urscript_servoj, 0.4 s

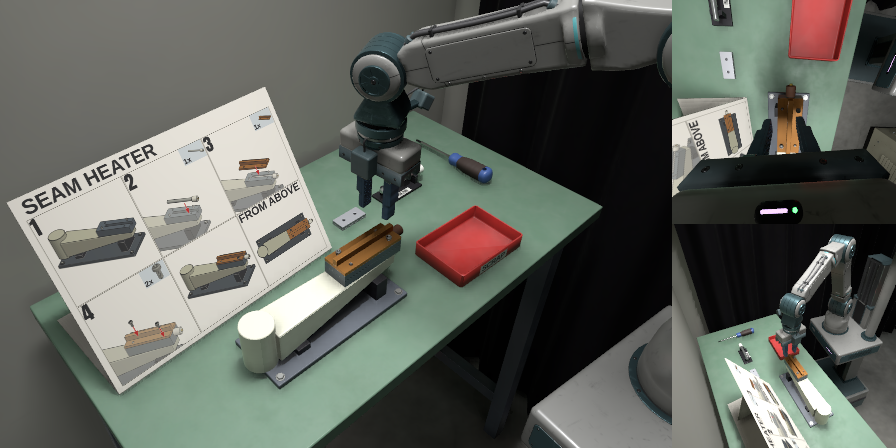R joints -32 18 1 93 -1 68 109, 478 267 164, 1 0 -100, -97 -24 -1, 34. Torso joints 430. Camera -62 712 730, 62 -43 -66, -57 -82 -1
servoj([-0.5645, 0.3151, 0.0107, 1.6286, -0.0148, 1.1896, 1.9094])
rq_move(177)
set_torso([0.430])

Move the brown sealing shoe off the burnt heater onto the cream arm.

servoj([-0.5879, 0.3498, 0.0580, 1.5917, -0.0198, 1.2041, 2.0986])
